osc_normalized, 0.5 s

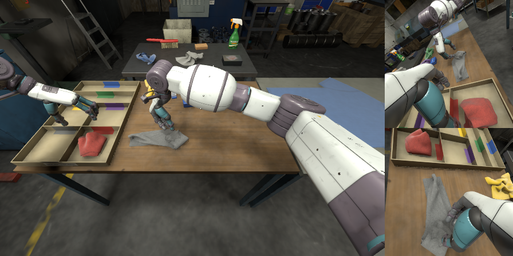R 647 116 885, -31 -38 -87, 56 67 -49, 33, tips 21 32 153, 30 85 155, 6 85 155. L 624 479 962, -1 0 -100, -34 94 0, 92, tips 21 -2 153, 30 -114 155, 6 -114 154. Base. Head 0 50. Camera 205 1 1409, 64 0 -77, 0 -100 0

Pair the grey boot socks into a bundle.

[-0.065, -0.083, 0.070, 0.382, -0.303, 0.015, 0.42, 0.000, -0.013, 0.000, 0.000, 0.013, 0.000, 0.002, 0.011, 0.000, 0.000, 0.000, 0.000, 0.000, 0.000, 0.000, -0.55, 0.000, 0.000, 0.000, 0.000, 0.000, 0.000, 0.000, 0.000, 0.000, 0.000, 0.000, 0.000, 0.000, 0.000]
